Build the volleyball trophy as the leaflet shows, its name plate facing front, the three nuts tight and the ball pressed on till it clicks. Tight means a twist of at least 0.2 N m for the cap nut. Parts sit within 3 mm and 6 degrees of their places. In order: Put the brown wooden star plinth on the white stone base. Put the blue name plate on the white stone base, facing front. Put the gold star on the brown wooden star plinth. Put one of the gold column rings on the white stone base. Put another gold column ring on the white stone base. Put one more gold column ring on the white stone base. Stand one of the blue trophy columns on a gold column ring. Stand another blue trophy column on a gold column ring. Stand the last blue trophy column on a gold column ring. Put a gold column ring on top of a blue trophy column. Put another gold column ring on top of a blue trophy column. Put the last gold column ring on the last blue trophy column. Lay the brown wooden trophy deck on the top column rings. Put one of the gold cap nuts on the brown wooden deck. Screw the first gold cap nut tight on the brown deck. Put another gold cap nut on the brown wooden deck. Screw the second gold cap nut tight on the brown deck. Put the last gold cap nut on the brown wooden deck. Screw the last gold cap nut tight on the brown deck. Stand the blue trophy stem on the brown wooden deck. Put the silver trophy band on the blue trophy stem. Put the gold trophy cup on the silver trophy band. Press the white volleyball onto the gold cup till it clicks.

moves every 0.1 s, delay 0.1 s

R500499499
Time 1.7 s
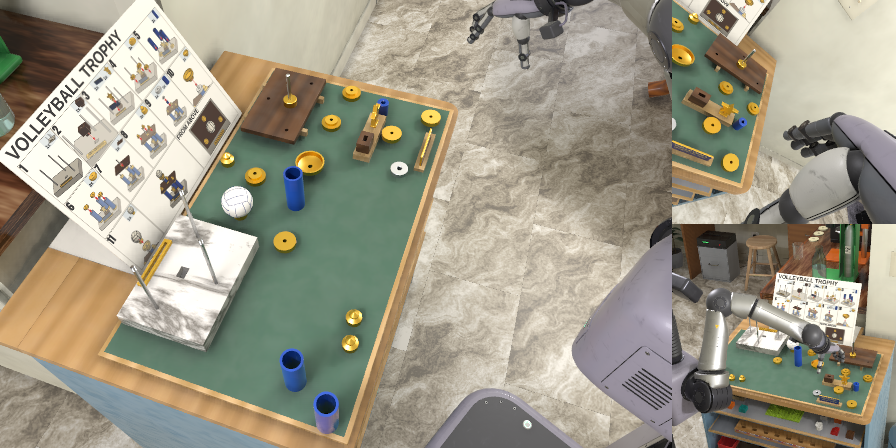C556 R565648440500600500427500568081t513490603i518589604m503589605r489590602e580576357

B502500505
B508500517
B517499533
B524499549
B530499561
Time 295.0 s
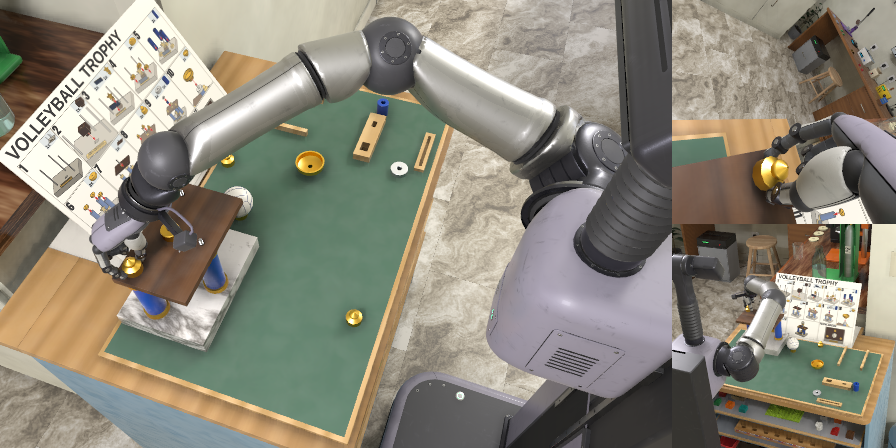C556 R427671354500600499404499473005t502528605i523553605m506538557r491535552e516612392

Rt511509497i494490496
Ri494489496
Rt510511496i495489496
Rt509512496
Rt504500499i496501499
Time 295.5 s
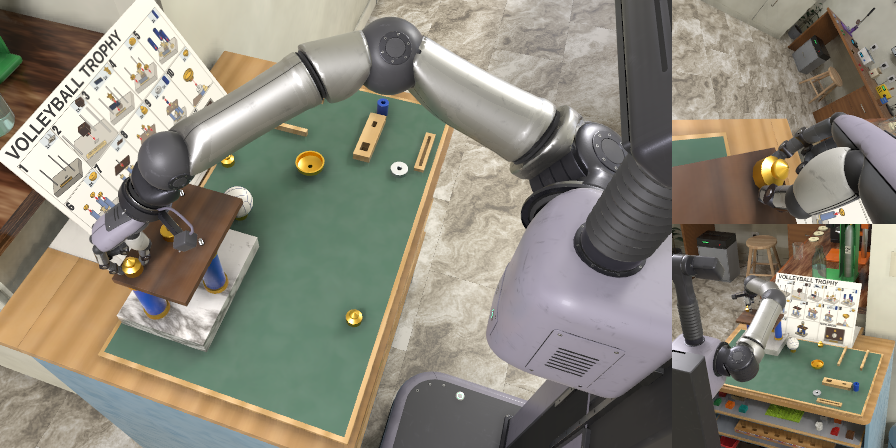C556 R427671354500600499404499473010t510524605i514556605m506538558r491535552e516612392

Rt502497500i498503500
Rt501496500i499505500
Rt498497500i502504500
Rt492499500i507501500
Rt487503500i512497500
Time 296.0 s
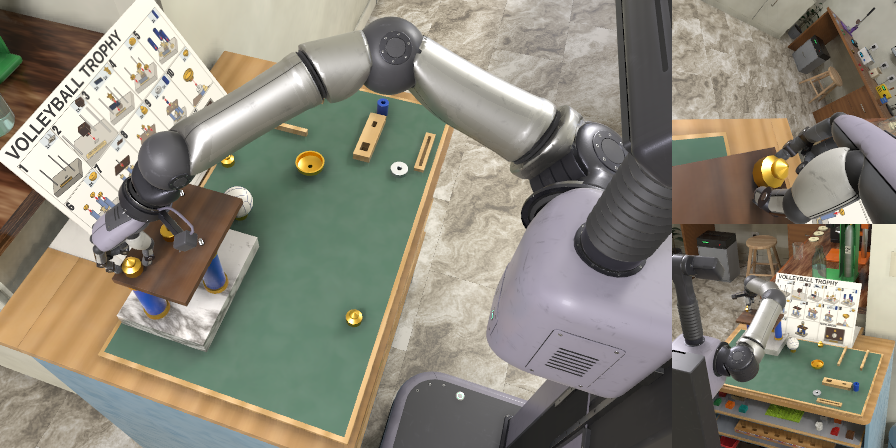C556 R427671354500600499404500473017t511520604i514561605m506538558r491535552e516612392

Rt487507500i513493500
Rt492508500i508492500
Rt501510499i500491498
Rt508513499i494488497
Rt511513498i493487496
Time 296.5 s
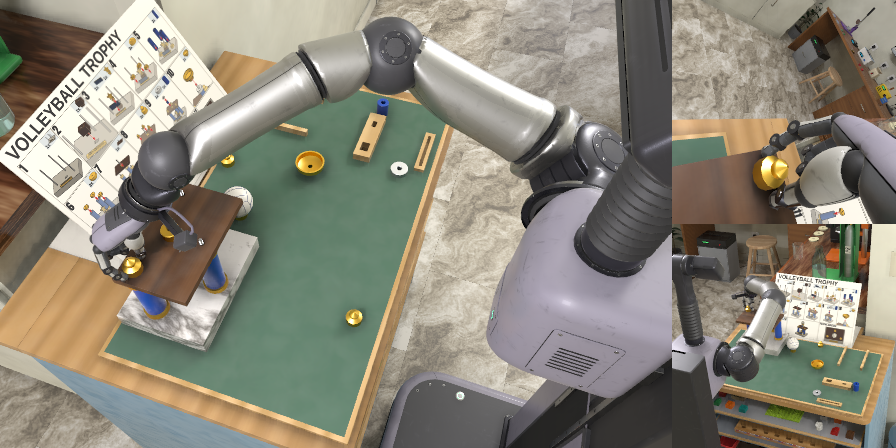C556 R427671354500600499404499473003t499529604i526552605m506538558r491535552e516612392

Rt510507499i494491497
Rt510506499
Rt511506499i494491497
Rt511508498i494490496
Rt511509497i494490496
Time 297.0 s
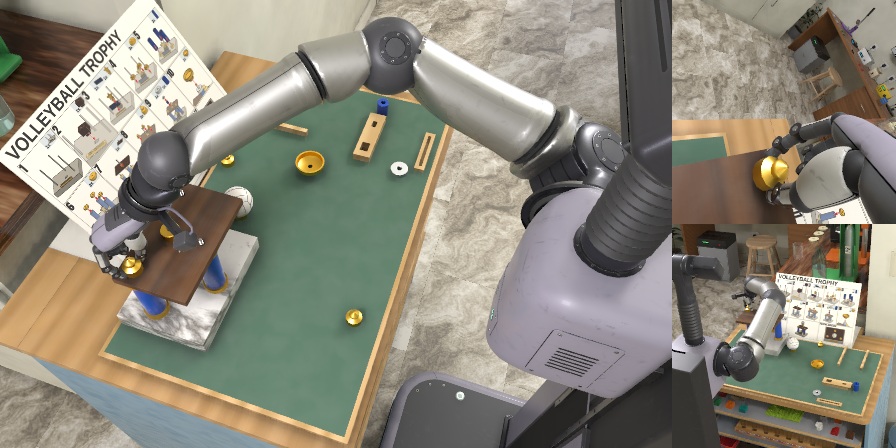C556 R427671354500600499404499473006t503527605i522554605m506538558r491535552e516612392

Rt511510496i494490496
Rt511511496i495489496
Ri496489496
Rt508513496
Rt503499500i498502500
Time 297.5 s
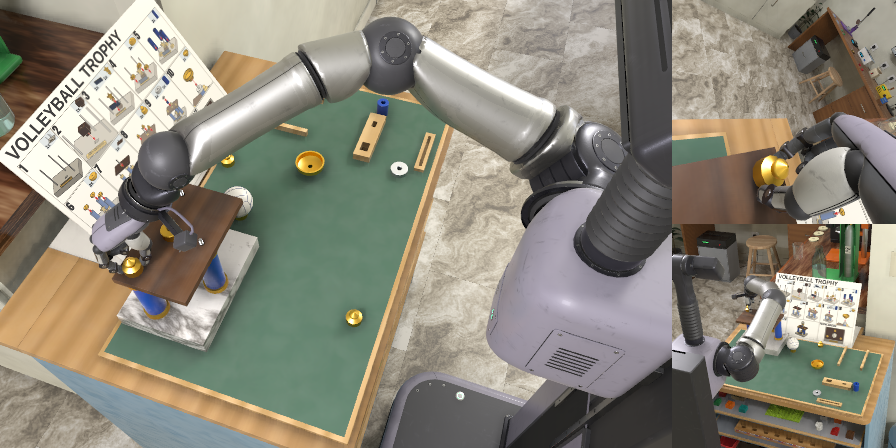C556 R427671354500600499404499473011t510523605i514556605m506538558r491535552e516612392

Rt501496500i499505500
Ri500505500
Rt495498500i505503500
Rt489502500i510498500
Rt486506500i513494500
